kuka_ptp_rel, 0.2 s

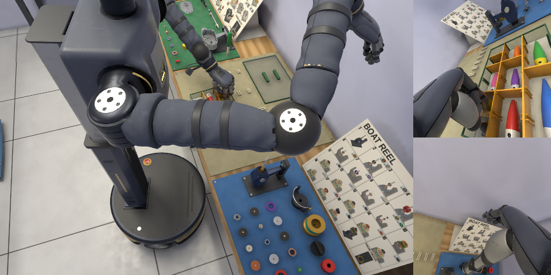R joints 101 16 -73 86 -116 97 -115, 592 -9 1282, 0 0 -100, 100 0 0, 96, tips 15 -12 123, 21 106 124, 4 106 125, -13 107 122, -28 104 102. L joints -20 63 -34 114 5 -7 34, 336 240 808, 21 -17 -96, -75 60 -27, 0, tips 21 -44 80, 17 -47 124, 6 -43 75, -10 -40 67, -22 -39 60. Torso joints 797. Base. Camera 229 -564 1764, 2 53 -85, 100 0 3

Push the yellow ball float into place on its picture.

L: PTP_REL {A1 -0.62, A2 0.69, A3 0.76, A4 1.19, A5 0.16, A6 -0.58, A7 0.30}
